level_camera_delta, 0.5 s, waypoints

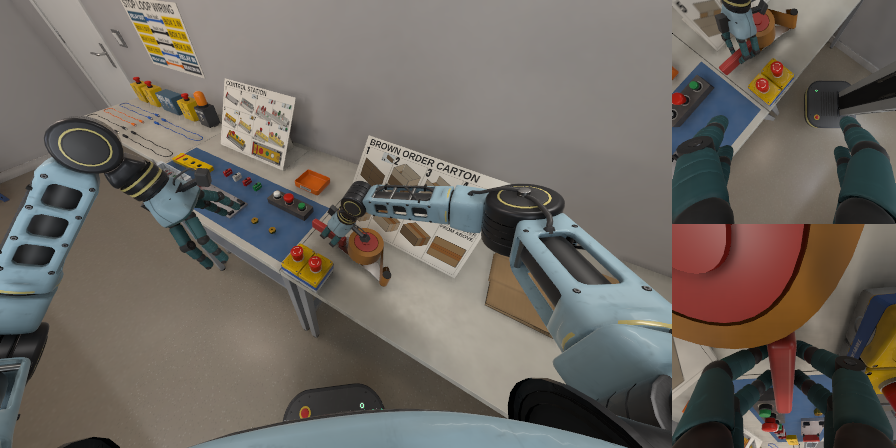R -8 585 439, -28 94 21, -61 0 -80, 15, tips 19 -16 130, 19 15 129, -19 15 130, -19 -16 130. L -231 359 279, 42 91 4, 11 0 -99, 112, tips 19 66 131, 19 -66 131, -19 -66 131, -19 66 131. Base. Head -6 50. Camera 1482, 0 77 64, 100 0 0

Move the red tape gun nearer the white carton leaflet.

R500516499500500499510t500494500i500506500m500506500r500494500 L500500500501500500500t500500500r500500500 B500500500
